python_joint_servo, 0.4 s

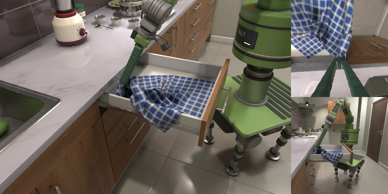R joints -13 59 74 -36 33 78, 858 76 914, 37 -24 -90, 59 81 3, 2. Torso joints 73. Camera 1032 887 1440, -24 -75 -61, -94 33 -4
arm.servo_j([-0.224, 1.037, 1.289, -0.625, 0.570, 1.355])
arm.gripper.move(0.002)
torso.move(0.073)

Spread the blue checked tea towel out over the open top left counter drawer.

arm.servo_j([-0.240, 1.014, 1.294, -0.639, 0.606, 1.339])
arm.gripper.move(0.000)
